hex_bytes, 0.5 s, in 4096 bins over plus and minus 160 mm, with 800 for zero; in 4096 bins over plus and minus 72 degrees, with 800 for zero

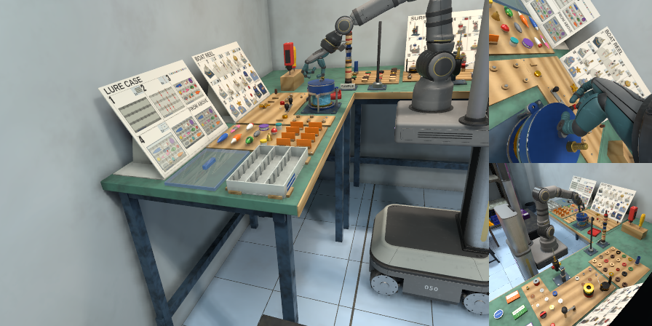R 237 294 1361, -5 100 5, -99 -5 15, 12, tips 14 22 91, 14 56 92, 5 36 62. Base. Camera 1223, -5 42 91, 99 11 0

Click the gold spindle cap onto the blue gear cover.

B59B61AE784282090CDD7800800800800800800800800800800800800
